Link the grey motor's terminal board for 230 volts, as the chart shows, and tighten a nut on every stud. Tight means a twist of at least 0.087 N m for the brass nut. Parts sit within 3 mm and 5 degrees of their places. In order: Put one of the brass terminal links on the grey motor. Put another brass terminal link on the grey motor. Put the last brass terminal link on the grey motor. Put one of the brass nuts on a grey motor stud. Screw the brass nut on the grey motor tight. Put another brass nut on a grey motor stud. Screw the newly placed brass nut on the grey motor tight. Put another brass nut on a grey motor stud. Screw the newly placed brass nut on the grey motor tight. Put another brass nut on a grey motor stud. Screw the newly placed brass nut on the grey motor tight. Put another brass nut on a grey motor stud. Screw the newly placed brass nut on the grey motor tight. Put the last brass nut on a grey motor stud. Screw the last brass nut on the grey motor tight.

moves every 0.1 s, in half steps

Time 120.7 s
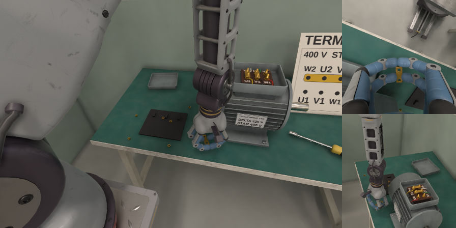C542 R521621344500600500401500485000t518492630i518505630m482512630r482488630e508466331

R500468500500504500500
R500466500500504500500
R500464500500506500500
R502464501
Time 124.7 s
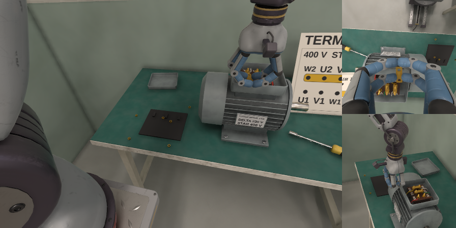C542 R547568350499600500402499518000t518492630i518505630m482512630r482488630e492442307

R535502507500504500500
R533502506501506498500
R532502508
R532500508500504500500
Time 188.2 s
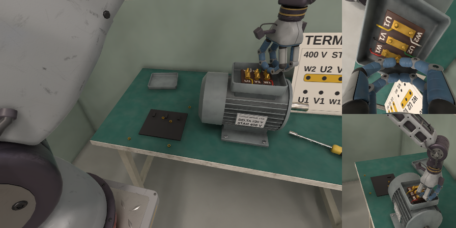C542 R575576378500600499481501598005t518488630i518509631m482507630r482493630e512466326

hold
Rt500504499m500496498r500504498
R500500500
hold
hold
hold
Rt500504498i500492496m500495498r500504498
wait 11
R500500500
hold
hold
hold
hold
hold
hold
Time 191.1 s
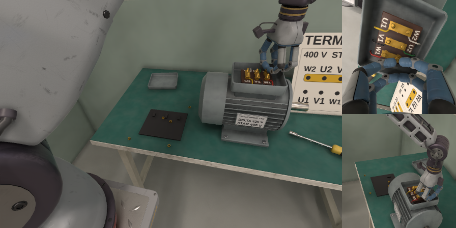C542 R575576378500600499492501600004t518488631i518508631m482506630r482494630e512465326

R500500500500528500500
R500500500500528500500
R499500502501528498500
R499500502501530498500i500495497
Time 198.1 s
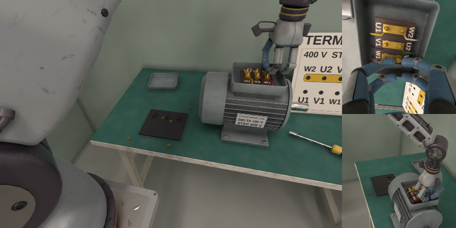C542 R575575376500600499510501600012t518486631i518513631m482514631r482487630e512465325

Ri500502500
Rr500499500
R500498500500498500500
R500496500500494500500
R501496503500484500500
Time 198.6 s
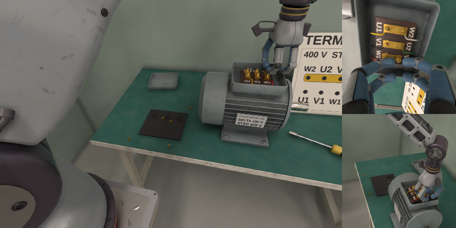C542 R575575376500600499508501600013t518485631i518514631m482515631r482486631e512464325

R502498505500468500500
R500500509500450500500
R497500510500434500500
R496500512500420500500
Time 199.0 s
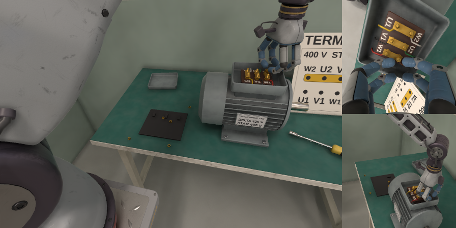C542 R574575378500600499473501596013t518485631i518514631m482515631r482486631e512465326

R494500511499410502500
R492500511499406502500
R488500509500402500500
R486500509502402501500
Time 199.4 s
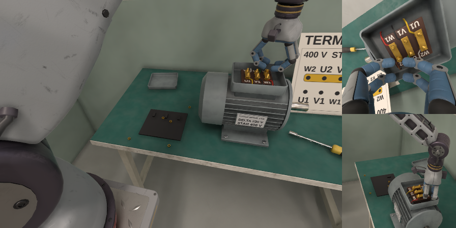C542 R573575380500600499418501557013t518485631i518514631m482515631r482486631e511465327

R486500506502404501500
R486500504500408500500
R486498501500414500500
R488500498499424502500
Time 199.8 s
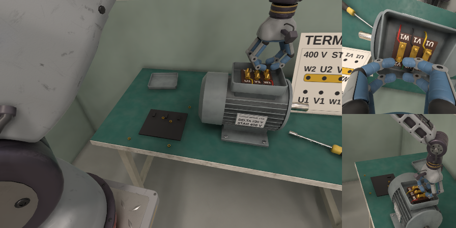C542 R570575381500600499400500492013t518485631i518514631m482515631r482486631e509464327

R490500497499434502500
R494502499500454500500
R498508499500480500500
R500510500
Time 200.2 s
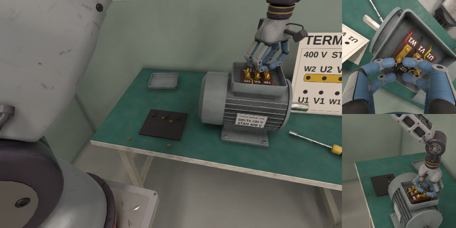C542 R568575381500600499409499459013t518485631i518514631m482515631r482486631e509463327

R500506500500500500500
hold
hold
hold
R497500501t500504500i500496500m500496500r500503500
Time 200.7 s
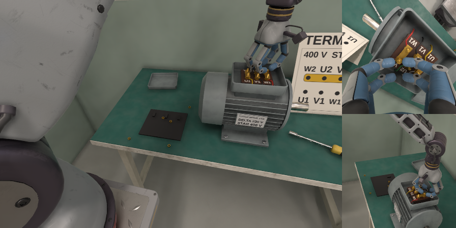C542 R568576381500600499409499459013t518485631i518514631m482515631r482486631e509464327

R496502503t500506500i500495500m500495500r500505500
Ri500495500m500495500
Rt500499500i500495500m500495500r500505500
Ri500500499m500495500r500505500
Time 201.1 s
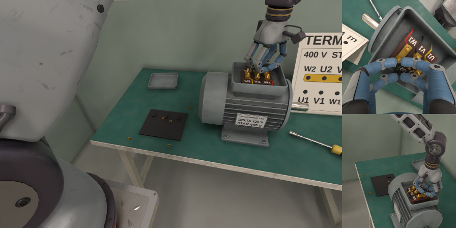C542 R568576381500600499409499459006t518488631i518510631m482509631r482491631e509464327

Ri500500499m500495500r500505500
Rt500502499i500497499m500499499r500501499
Rt500504498i500494498m500497497r500502497
hold
Ri500494497m500497498r500503498
hold
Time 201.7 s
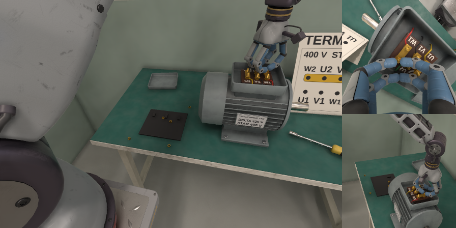C542 R568576381500600499409499459005t518489630i518510631m482506629r482493629e509464327

R502502501500508500500
R504500502500520500500
R505500503500530500500
R505502503500534500500
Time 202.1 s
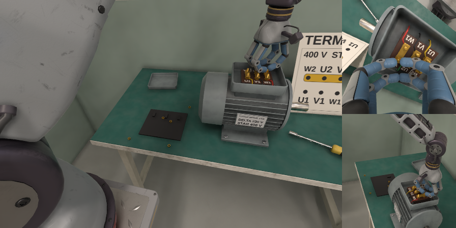C542 R568576381500600499403499474005t518489630i518510630m482506629r482493629e509464327

R505502503500536500500
R506502501500538500500
R506502501501538498500
R507502499501538498500
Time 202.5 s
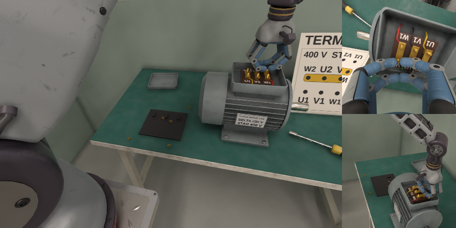C542 R570576381500600499400500502005t518489630i518510630m482506629r482493629e510465328

R507502499500538500500
R506504501500538500500
R506506501500538500500
R506506501500538500500
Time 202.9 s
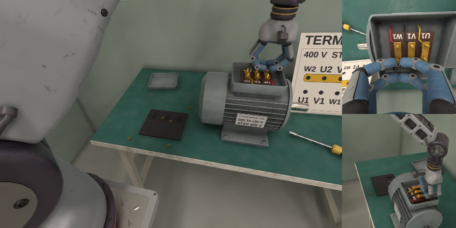C542 R571576381499600499405499530005t518489631i518509630m482506629r482493629e510465327

R507506499501538498500
R507506499501538498500
R505506498499538497500
R505504498498538499500
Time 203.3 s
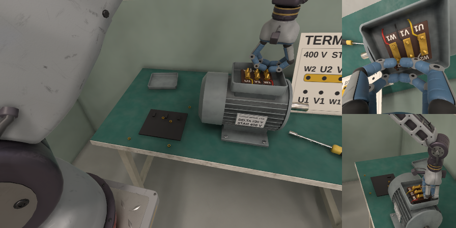C542 R572576381500600499417501555005t518488630i518509630m482506629r482493629e511466327

R506504497500538500500
R506504497501538498500
R505504496501538498500
R504504497500538500500
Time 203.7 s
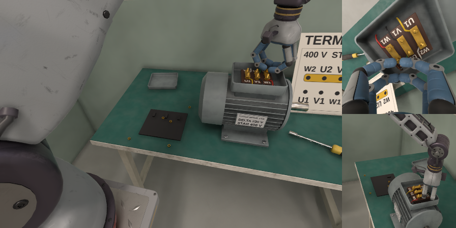C542 R573576380500600499436501577005t518488630i518509630m482506629r482493629e511466327

R504504497500538500500
R505504496500538500500
R503504495501538498500
R501504494501538498500
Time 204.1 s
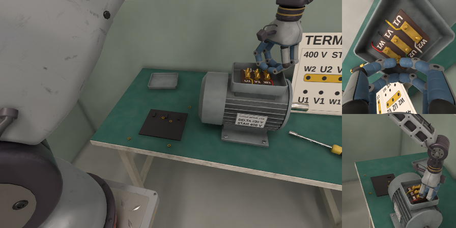C542 R574576379500600499460501592005t518488630i518509630m482506629r482493629e512466327

R501502494500538500500
R500502496500538500500
R500502496500536500500
R500502496500536500500
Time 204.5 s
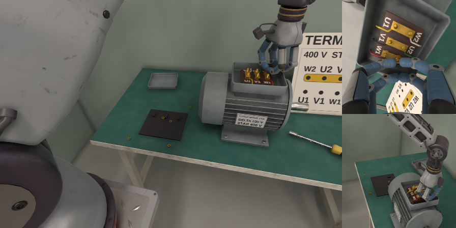C542 R574576378500600499486501599005t518488630i518509630m482506629r482493629e512465326

R500502496500538500500
R500504496500538500500
R498504495500538500500
R498504495501538498500
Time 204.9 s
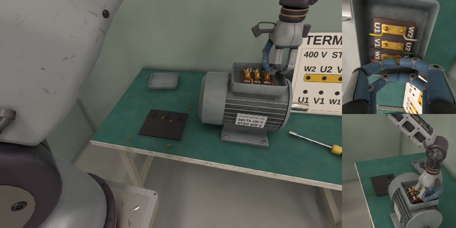C542 R575576376500600499515501599005t518488630i518509630m482506629r482493629e512465325

R498504495501538498500
R497504494500538500500
R497504494500538500500
R497504494500538500500
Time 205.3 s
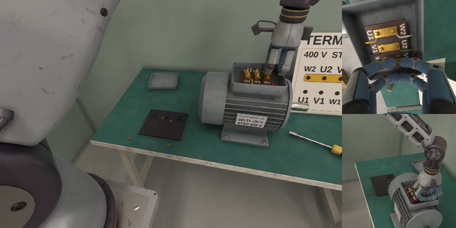C542 R574576375500600499541501591005t518488630i518509630m482506629r482493629e512464324

R496504495500538500500
R496504495498538499500
R494502494498538499500
R494502494500538500500
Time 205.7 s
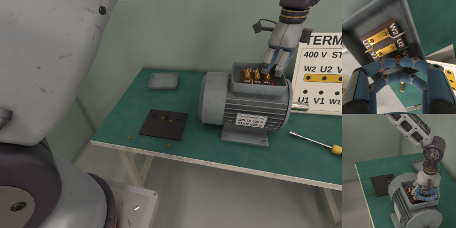C542 R574576374500600499565501576005t518488630i518509630m482506629r482493629e512463324

R495502497501538498500
R495502497501538498500
R494502499500538500500
R494502499500538500500
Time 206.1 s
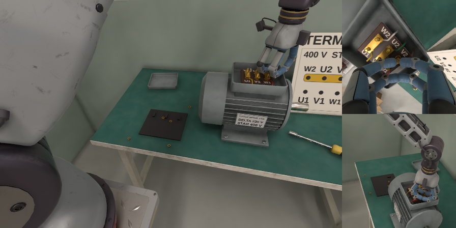C542 R573576373500600500584500554005t518488630i518509630m482506629r482493629e511462323

R494504499498532499500
R496504500498524499500
R497504501500514500500
hold
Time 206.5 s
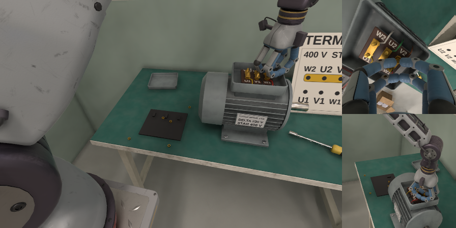C542 R572576373500600500591500541005t518488630i518509630m482506629r482493629e510462323

hold
R500500500
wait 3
Rt500503499i500496498r500502499
Rt500501500i500498500m500499500r500501500
Rt500499500i500501500m500501500r500499500
hold
Rm500501500
Rt500498500i500502500m500501500r500499500
Rt500497500i500503500m500503500r500497500
Rt500497500i500504500m500504500r500496500
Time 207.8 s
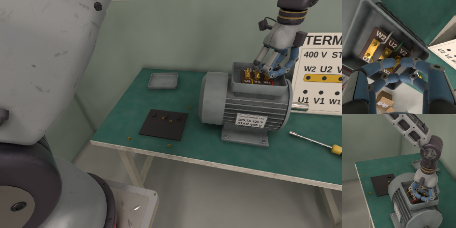C542 R572576373500600499591500541009t518486631i518511630m482508630r482492630e510462323

Rt500499500m500505500r500495500
Rm500504501r500496501
Rm500503501r500497501
R500498500500498500500
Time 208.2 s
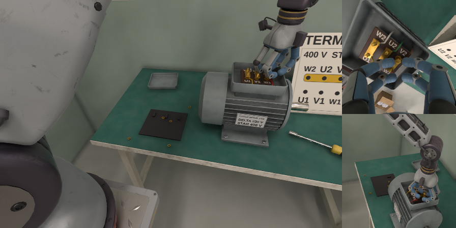C542 R572576373500600499591500541013t518485631i518514630m482513630r482487630e510462323

R501496503500492500500
R503496504500478500500
R504498505500464500500
R506500506499448502500
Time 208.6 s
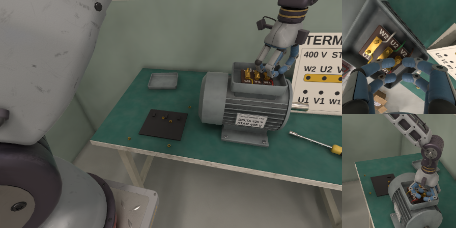C542 R572575373500600499584500554013t518485631i518514630m482514631r482486630e510462323

R508500506499434502500
R507502508500422500500
R506500510500414500500
R504500514500408500500
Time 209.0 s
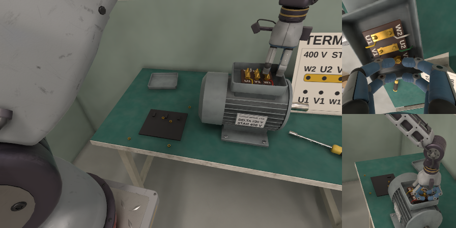C542 R574575375500600499542501591013t518485631i518514630m482514631r482486630e511464324

R503500515500404500500
R500502516499400502500
R499502515499396502500
R494500515502396501500
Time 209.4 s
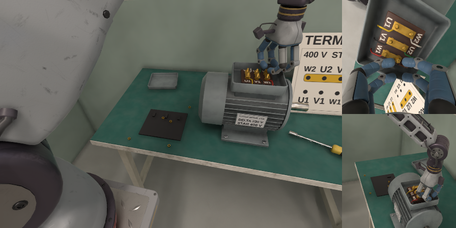C542 R574576378500600499470501595013t518485631i518514630m482514631r482486630e512466326

R491498513502396501500
R490498510500396500500
R488500509500400500500
R486500509499404502500
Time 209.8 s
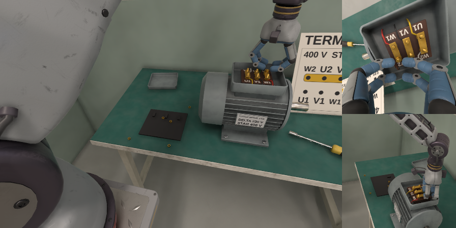C542 R572575381500600499412500548013t518485631i518514630m482514631r482486630e511465327

R486500506499408502500
R487498502500416500500
R489498499500422500500
R490500497500432500500
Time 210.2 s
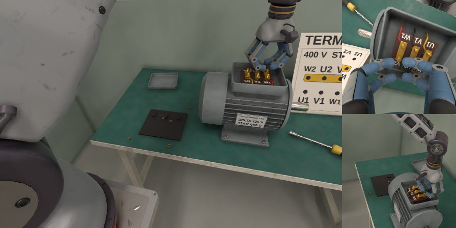C542 R569575382500600499401500486013t518485631i518514630m482514631r482486630e509464327

R491502495500442500500
R495504497500464500500
R498506499500486500500
R500506500
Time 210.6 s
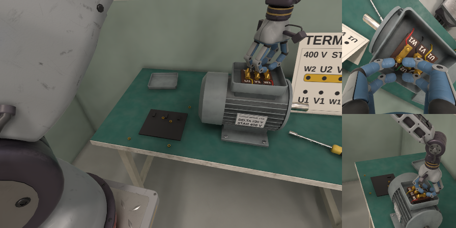C542 R568576381500600499409500459013t518485631i518514630m482514631r482486630e509463327

hold
hold
R500500500503500511500
R500498500506500523500
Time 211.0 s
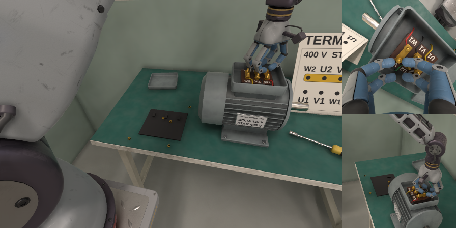C542 R568576381497600500409498459013t518485631i518514630m482514631r482486630e510464327

R503498499506500526500
R503498499506500523500
R502500501505500516500
R500502500
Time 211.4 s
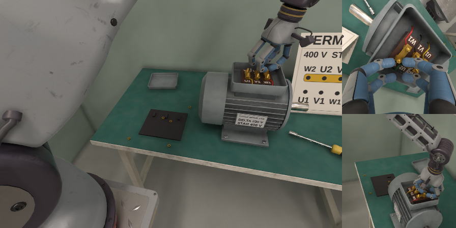C542 R568576381481598504410484458013t518485631i518514630m482514631r482486630e515469326

hold
hold
Rt500503500i500499500m500498500r500501500
R498500499t500506500i500495500m500495500r500505500
hold
